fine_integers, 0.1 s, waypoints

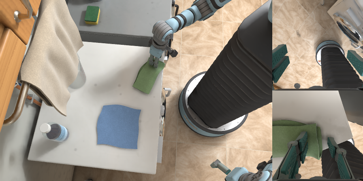R 370 -328 26, 1 -1 -100, -95 -31 -1, 45. L 552 212 207, 0 0 -100, 0 -100 0, 120. Camera 741 -7 963, -20 -26 -95, -78 63 -1
37025,-32798,2573,-25424,18425,-255,4529,55178,21214,20682,-31412,10,18,12000

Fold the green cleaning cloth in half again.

35001,-29101,2141,-20741,22949,-923,4522,55215,21187,20572,-31411,10,5,12000
